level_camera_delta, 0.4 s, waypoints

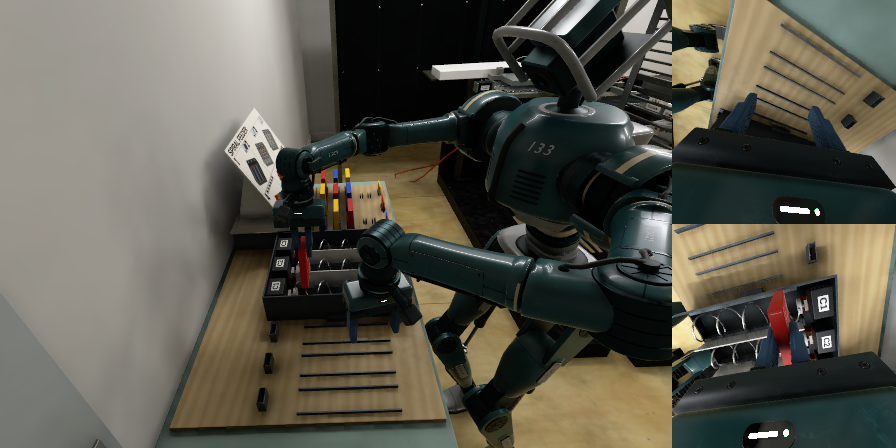R -99 494 645, 0 99 -13, -100 0 -1, 15. L 45 529 440, -4 100 5, -96 -3 -26, 72. Base. Camera 678, -3 55 84, 100 5 0

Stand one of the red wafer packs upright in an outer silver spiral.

R500512502501499499496 L500500500500500500499 B500500500
